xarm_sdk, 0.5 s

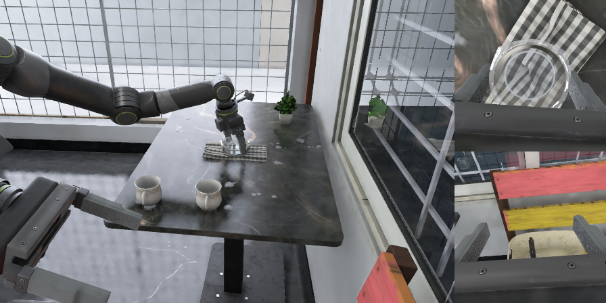R 547 -270 990, 93 0 -38, 0 -100 0, 110. L 654 520 730, 21 12 -97, 50 -87 0, 95. Camera 689 -575 1288, -5 88 -47, 100 6 1
right.set_servo_cartesian([547.2, -269.7, 990.0, -179.4, -67.7, -0.7])
right.set_gripper_position(850)
left.set_servo_cartesian([653.8, 520.1, 730.2, 179.9, -14.1, 29.9])
left.set_gripper_position(735)

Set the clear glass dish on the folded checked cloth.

right.set_servo_cartesian([547.4, -270.0, 989.8, -179.3, -67.7, -0.7])
left.set_servo_cartesian([653.9, 519.7, 724.2, 179.9, -14.1, 30.0])
left.set_gripper_position(660)
